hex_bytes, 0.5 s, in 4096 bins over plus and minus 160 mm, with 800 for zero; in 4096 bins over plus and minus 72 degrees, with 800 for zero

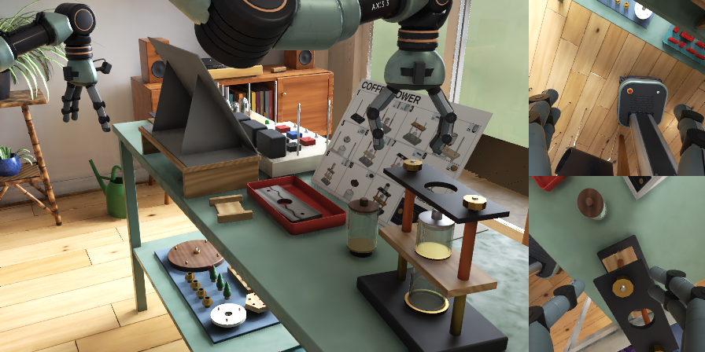R 230 257 830, 0 100 0, 99 0 -10, 73, tips 0 -46 145, 12 44 147, -12 44 146. L -426 332 1253, 0 100 0, 77 0 -64, 126, tips 0 75 145, 12 -74 147, -12 -74 147. Base. Camera 525, 0 36 93, 100 0 0

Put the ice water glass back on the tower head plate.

BD467195F8088016554D38007D28018008348018008328018057FE802800800800000800800800800800800800800800800800800
